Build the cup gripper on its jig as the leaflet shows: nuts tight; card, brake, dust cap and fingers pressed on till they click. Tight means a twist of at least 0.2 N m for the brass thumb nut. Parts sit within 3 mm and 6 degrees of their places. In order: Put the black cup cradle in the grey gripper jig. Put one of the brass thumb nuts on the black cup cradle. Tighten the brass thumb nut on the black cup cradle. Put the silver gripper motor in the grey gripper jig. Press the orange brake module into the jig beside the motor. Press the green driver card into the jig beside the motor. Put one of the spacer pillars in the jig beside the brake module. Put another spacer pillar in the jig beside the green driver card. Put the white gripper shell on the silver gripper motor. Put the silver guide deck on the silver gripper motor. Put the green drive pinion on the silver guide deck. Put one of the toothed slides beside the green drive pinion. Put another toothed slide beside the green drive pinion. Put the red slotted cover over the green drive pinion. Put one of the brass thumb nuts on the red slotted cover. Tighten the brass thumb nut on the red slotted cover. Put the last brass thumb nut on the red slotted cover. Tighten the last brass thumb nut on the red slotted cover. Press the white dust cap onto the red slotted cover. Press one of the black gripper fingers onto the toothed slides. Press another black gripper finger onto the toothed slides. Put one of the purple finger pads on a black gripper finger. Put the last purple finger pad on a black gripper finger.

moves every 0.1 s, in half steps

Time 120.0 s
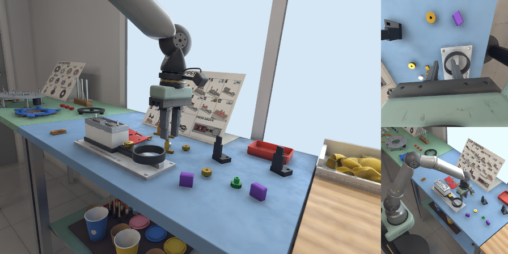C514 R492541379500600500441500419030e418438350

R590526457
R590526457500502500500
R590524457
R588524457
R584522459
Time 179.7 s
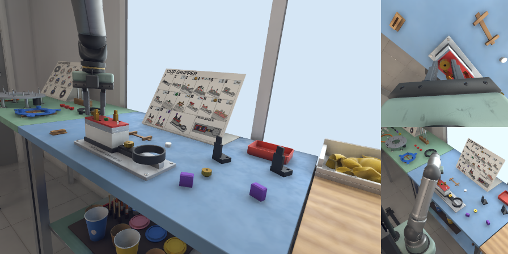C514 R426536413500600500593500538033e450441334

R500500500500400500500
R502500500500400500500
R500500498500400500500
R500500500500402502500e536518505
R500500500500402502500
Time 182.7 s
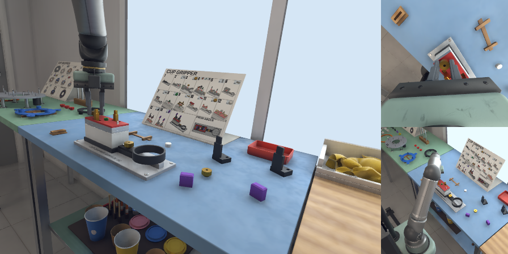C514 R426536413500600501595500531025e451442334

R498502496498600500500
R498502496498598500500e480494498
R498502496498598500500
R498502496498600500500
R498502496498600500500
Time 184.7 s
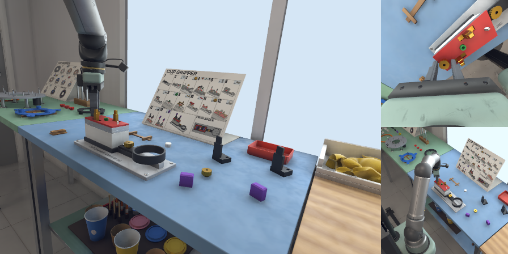C514 R426536413500600500540500408032e439439332

R500500500500400500500
R500500500498400500500
R502500500500400500500
R500500500500400500500
R500500500500400500500
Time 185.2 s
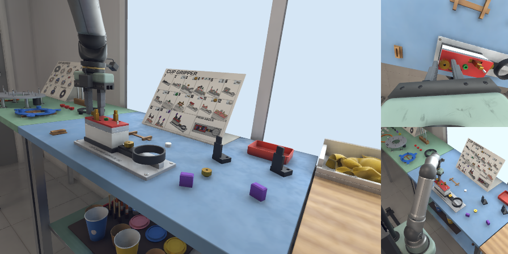C514 R426536413500600500596500472032e445440333

R500500500500402500500e534510505
R500500500500402500500
R500500500500400502500
R498500500500400502500
R500500500500402500500
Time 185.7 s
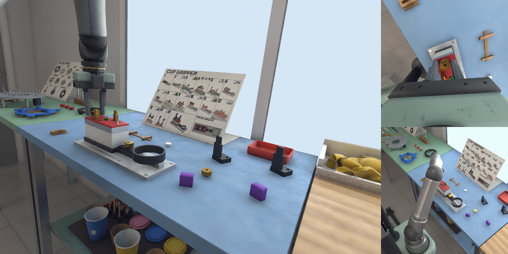C514 R426536413499600500571501570032e454443334

R500500500500400500500
R500500500500400500500
R500500500500402500500
R500500500500400500500
R502500500502400500500e538522507
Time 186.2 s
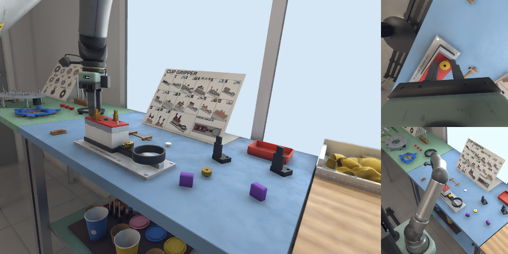C514 R426536413500600499492501600032e462447336

R500500500502400502500
R500500500500404500500
R500500500500422500500
R500500500500446500500
R500500500500472500500
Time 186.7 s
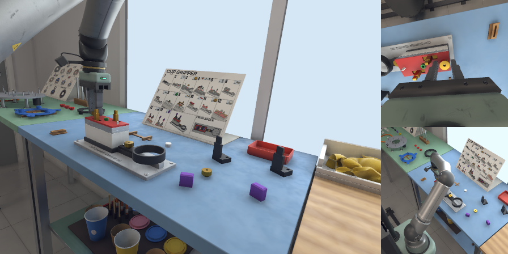C514 R426536413500600500423500564032e469452338

hold
hold
R500500500500522500468
R500500500500546500500
R500500500500570500500
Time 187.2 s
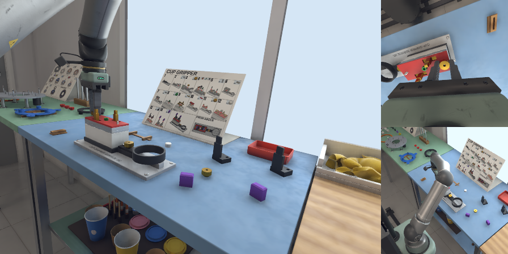C514 R426536413500600500438500579024e468451337

R500500500500590500500
R500500500500600500500e472480494
R500500498498600500500
R500500498498600500500
R500500498498600500500
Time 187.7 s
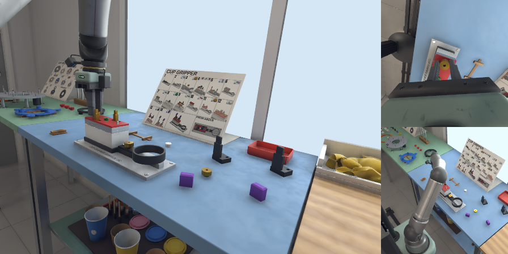C514 R426536413499600500528500596024e460445335

R500502498498600498500
R500502498498600498500
R500502498498600500500
R500502496498600500500e476492496
R500502496498600500500
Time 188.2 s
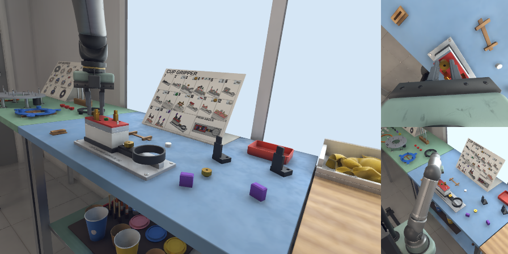C514 R426536413500600500595500531024e451442334

R498502496498600500500
R498502496498600500500
R498502496498598500500
R498502496498598500500
R498502496498600500500
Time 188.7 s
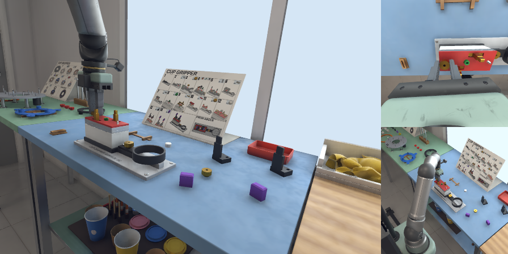C514 R426536413500600500580500439024e443439333

R498502496498600500500
R498502496498598500500
R496502498498600500500e482498501
R496502498498600500500
R496502498498600500500
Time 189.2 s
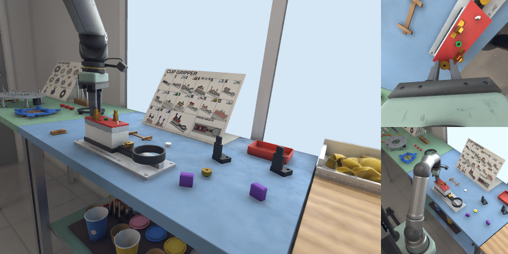C514 R426536413500600500495500400024e437438332

R496502498498596500500
R496502498500578500500
R496502498500552500510
R498502500500506500508
R498502500500464500500
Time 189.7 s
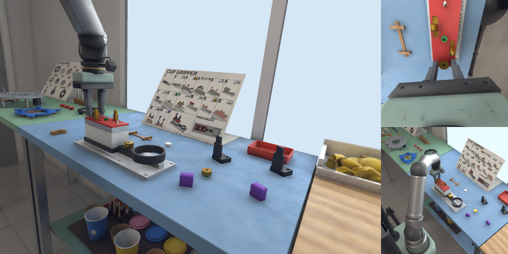C514 R426537413500600500454500411032e433438332

R500500500500430500500
R500500500500408500500
R500500500500402502500
R500500500500402500500
R500500500500400500500
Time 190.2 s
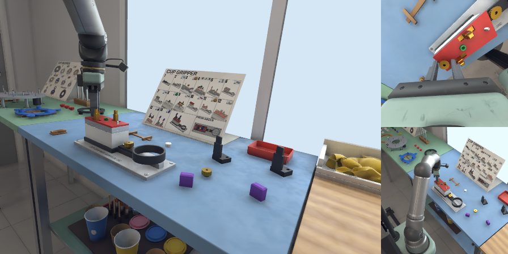C514 R426536413500600500540500408032e438438332

R500500500500400500500e532506505
R502500500500400500500
R500500498500400500500
R498500500500400500500
R500502500500400500500
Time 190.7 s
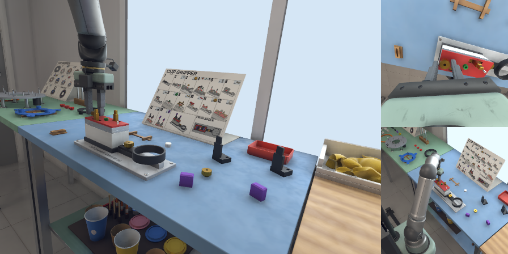C514 R426536413500600500598500481032e446440333

R500502500500402500500
R500500500500402500500
R500500500500400500500
R500500500500400500500
R500500500500400500500e536516507
